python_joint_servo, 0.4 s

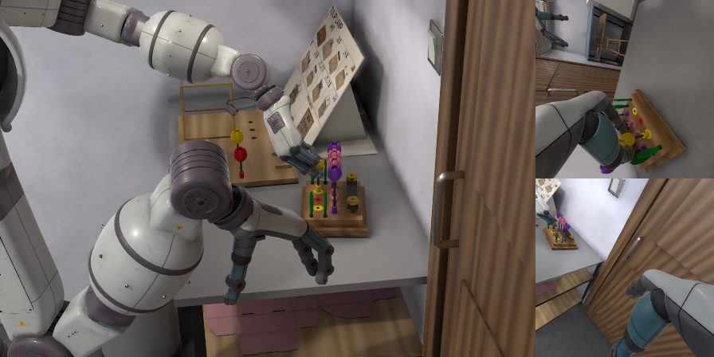R joints 16 1 38 140 21 -114 -25, 418 -406 257, 0 0 -100, 100 0 0, 119, tips 21 -13 152, 30 130 154, 6 130 155. L joints 74 44 -87 85 101 -32 -105, 773 131 110, 67 -12 -73, 35 92 17, 12, tips 21 -35 153, 23 -78 155, 9 -56 79. Torso joints 554. Base. Camera -42 -1424 1068, 36 80 -49, 90 -42 -3
right.servo_j([0.283, 0.019, 0.665, 2.451, 0.371, -1.992, -0.428])
right.gripper.move(0.119)
right.move_thumb(0.021, -0.013, 0.152)
right.move_index(0.030, 0.130, 0.154)
right.move_middle(0.006, 0.130, 0.155)
left.servo_j([1.285, 0.765, -1.511, 1.476, 1.757, -0.559, -1.832])
left.gripper.move(0.012)
left.move_thumb(0.021, -0.035, 0.153)
left.move_index(0.023, -0.078, 0.155)
left.move_middle(0.009, -0.056, 0.079)
torso.move(0.554)
base.move(0.000, 0.000, 0.000)

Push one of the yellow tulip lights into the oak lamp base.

left.servo_j([1.288, 0.773, -1.513, 1.491, 1.750, -0.558, -1.820])
left.gripper.move(0.014)
left.move_thumb(0.021, -0.034, 0.153)
left.move_index(0.023, -0.079, 0.155)
